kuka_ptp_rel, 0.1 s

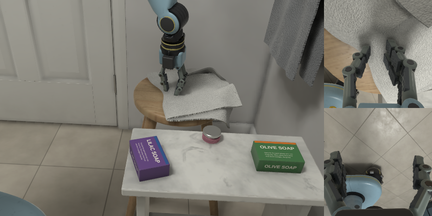R joints 51 0 49 0 -92 0, 628 -242 589, -1 0 -100, 0 -100 0, 104. L joints -46 65 71 79 -31 -84, 68 701 469, -5 12 -99, 88 47 1, 27. Torso joints 271. Camera 645 97 955, -60 58 -56, 68 73 4

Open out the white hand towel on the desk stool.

L: PTP_REL {A1 3.38, A2 -0.73, A3 -2.85, A4 0.55, A5 -2.19, A6 -3.01}
